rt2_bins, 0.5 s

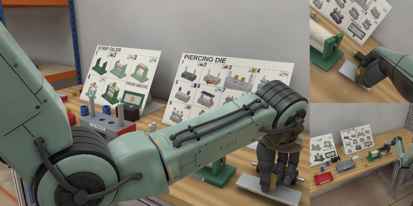R 637 -269 44, 0 0 -100, 100 -3 0, 25, tips 20 32 149, 27 78 151, 5 76 150, -17 75 145. Base. Camera 45 -358 428, 77 55 -33, 57 -82 -1

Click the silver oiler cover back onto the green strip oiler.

0 128 128 128 128 128 128 240 131 161 113 128 108 119 129 117 123 128 124 128 128 128 128
